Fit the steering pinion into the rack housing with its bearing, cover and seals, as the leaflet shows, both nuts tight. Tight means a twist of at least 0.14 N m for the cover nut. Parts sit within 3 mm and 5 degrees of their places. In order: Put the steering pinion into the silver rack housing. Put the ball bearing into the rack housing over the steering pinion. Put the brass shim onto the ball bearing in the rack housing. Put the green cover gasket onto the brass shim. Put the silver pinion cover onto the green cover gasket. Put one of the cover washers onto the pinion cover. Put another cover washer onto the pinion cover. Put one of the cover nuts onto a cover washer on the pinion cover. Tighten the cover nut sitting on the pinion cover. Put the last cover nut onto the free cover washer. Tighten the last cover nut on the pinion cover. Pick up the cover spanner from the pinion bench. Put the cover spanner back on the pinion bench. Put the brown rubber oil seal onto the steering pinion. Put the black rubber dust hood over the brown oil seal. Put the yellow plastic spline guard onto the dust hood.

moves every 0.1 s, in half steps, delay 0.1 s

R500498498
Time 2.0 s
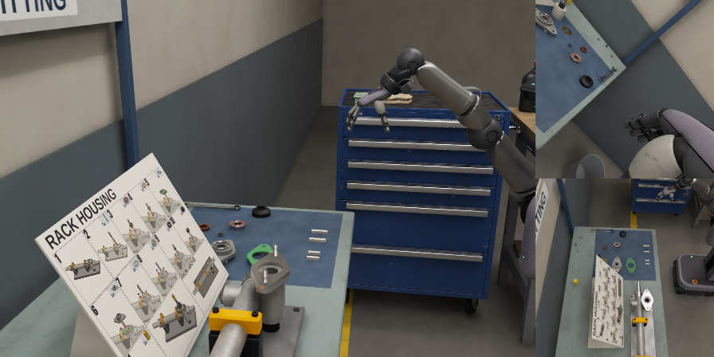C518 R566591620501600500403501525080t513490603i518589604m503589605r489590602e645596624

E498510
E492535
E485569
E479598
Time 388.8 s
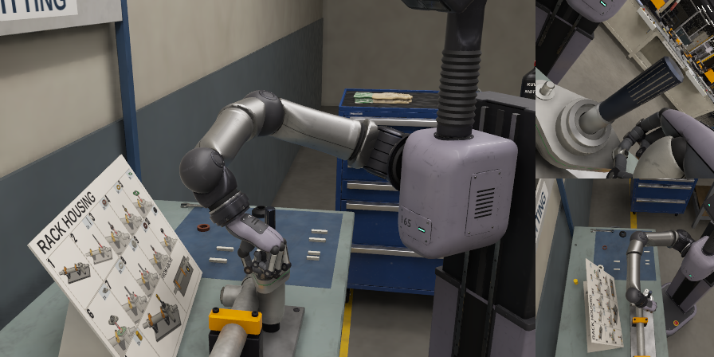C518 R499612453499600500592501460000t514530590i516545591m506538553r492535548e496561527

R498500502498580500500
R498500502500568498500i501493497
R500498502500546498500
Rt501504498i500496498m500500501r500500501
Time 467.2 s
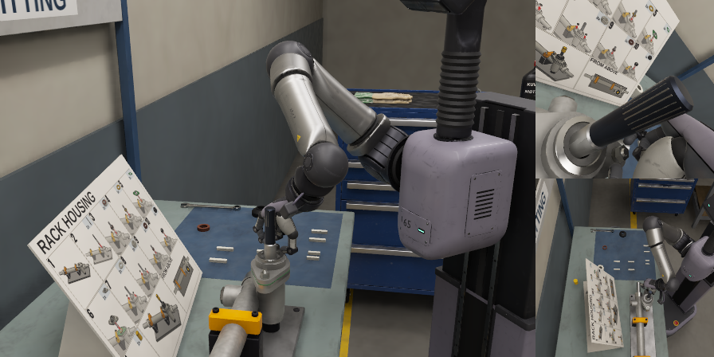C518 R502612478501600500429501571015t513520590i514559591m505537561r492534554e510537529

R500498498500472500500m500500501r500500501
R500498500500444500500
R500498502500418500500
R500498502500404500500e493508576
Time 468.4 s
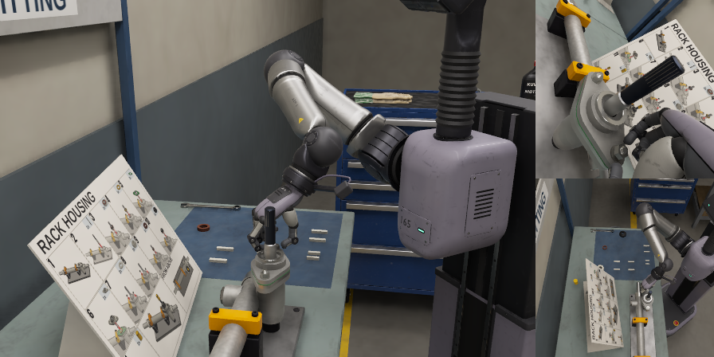C518 R502612477500600501408500462015t514520590i514559591m505537562r492534555e509544558

hold
Rt501505500i501495500
hold
Ri501495500
Ri500495500
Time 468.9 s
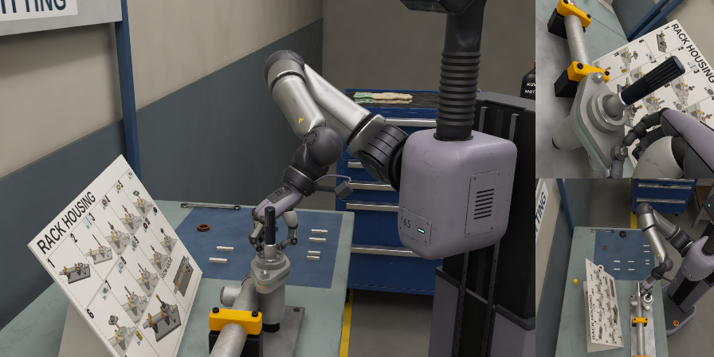C518 R502612477500600501408500462010t514523590i515556591m505537562r492534555e509544558

Ri500495500
Rt500501500i500495500
Rt500502500i501495500
Rt500503500i500501500
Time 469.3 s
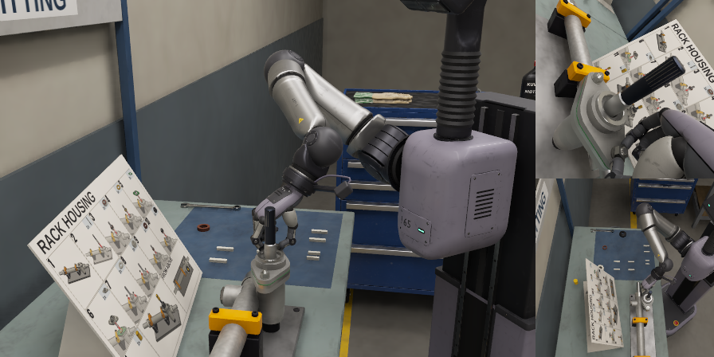C518 R502612477500600501407500462005t514526590i515550592m505537562r492534555e509544558

Rt500503500i500501500
Rt500504500
Rt500504500
Rt500499500
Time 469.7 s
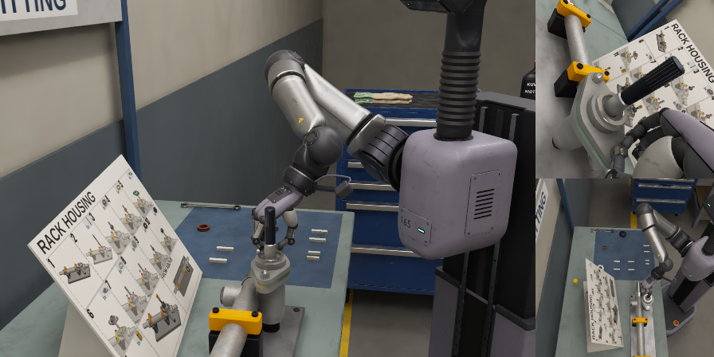C518 R502611477500600501407500462002t515528591i515551592m505537562r492534555e509544558

R500500498500510500500t500502499i500496499
R502500498500530500500t501504497i501494497m500500497r500500498
R504500498500554498500t500503500i500496500m499500500r500499500e497478445
R504502498500570498500t500504500i500500501m500500501r500500501
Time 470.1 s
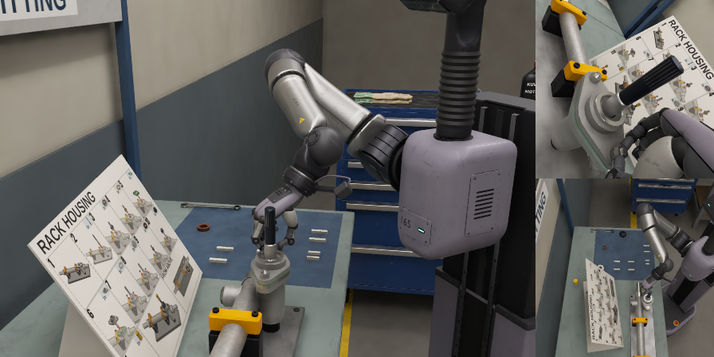C518 R501611477500600501405500468001t515529590i515549591m506537562r492534555e509543556

R504500498500578500500t500501500i500499499m500500501r500500501
R504502498500584502500t501504498i501495497m500499498r500501498
R502502498500586500500t501506497i501492496m500500497r500500497e505484420
R502500498500584500500m500500497
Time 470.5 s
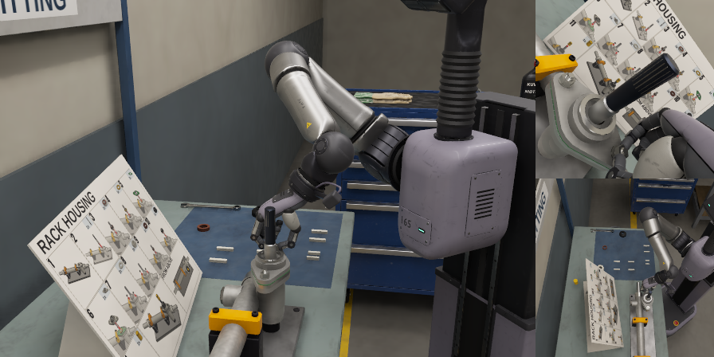C518 R502612477501600500401501515000t515530590i516548591m505537562r492534555e510538542

R502500498500578500500i501495498m500500497r500500498
R502500498502570500500t501504498i501496498r500500498e501500448
R502500498502554500500t502505498m500500497r500500498
Rt501505498i501495498r500500498
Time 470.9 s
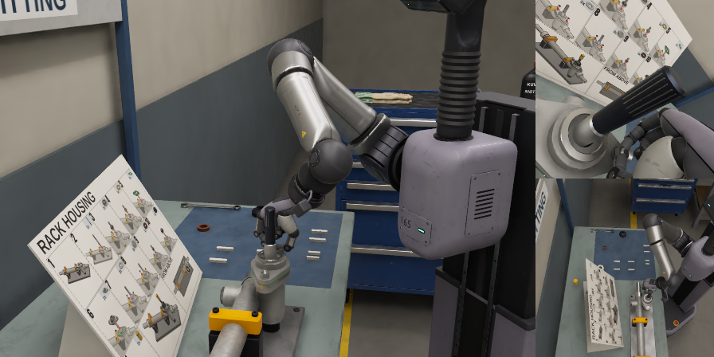C518 R502612477501600500421501561000t514531590i516546591m505537558r492534552e511537531

Rt501503499i500497499m500500499r500500499
R500500498500502500500t501500500i499500500m500500502r500500501
Rt500498500i499503500r500500502
Rt500495500i500506500
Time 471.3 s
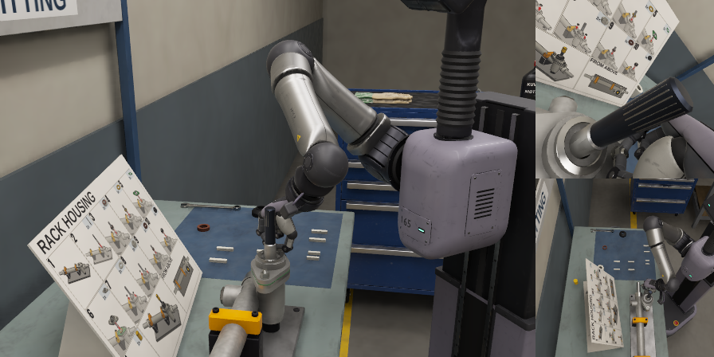C518 R501612477501600500429501571000t514530590i516547591m505537557r492534550e510537528

Rt500491501i499510500m500500502r500500502
Ri499509500m500500503r500500503
Rt500495500
Rm500500502r500500502
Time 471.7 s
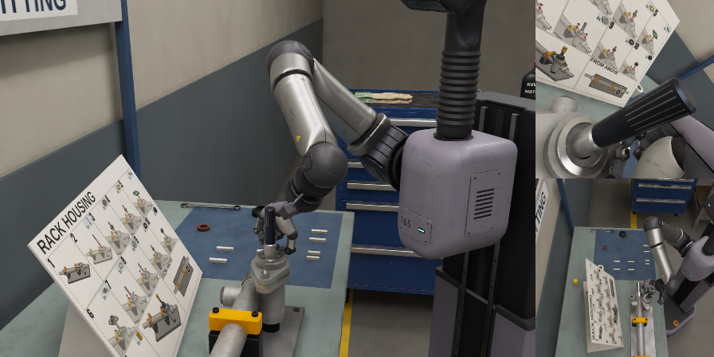C518 R501612477501600500429501571012t514522591i515556591m505537560r492534553e510537528

R502500500500484500500
R500500500500458500500e497500528
R500498500500430500500
R500498500500410500500e494508570
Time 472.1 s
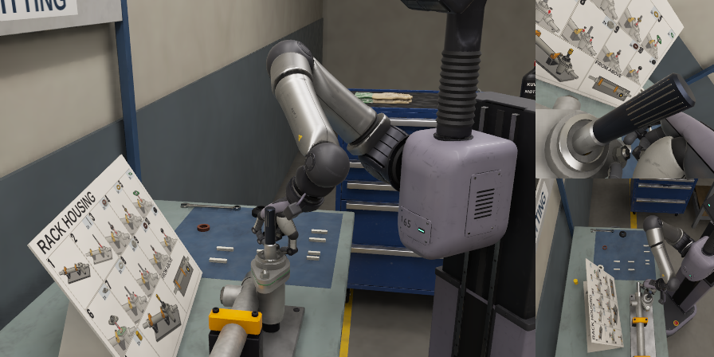C518 R501612477501600501423501563015t514520590i514559591m505537562r492534555e510537530

R500498500498398500500
R498498500498394500500
R498500500500400502500e491534600
R500498500500408502500
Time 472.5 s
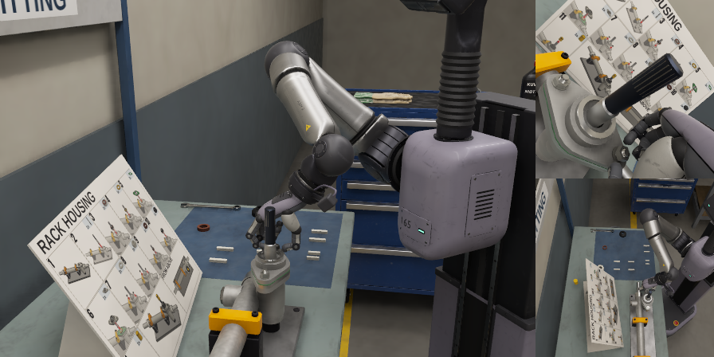C518 R501612477501600501400501508015t514520590i514559591m505537562r492534555e509539544

R500498498500430502500
hold
R502500498500486500500
R502500496
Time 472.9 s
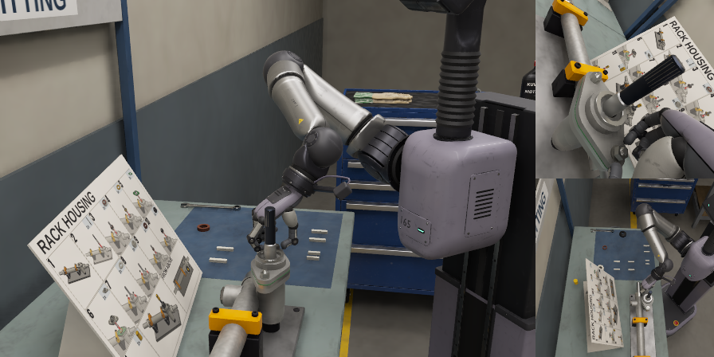C518 R501612477500600501407500463015t514520590i514559591m505537562r492534555e509545558

hold
hold
hold
Rt500505500i500496500
hold
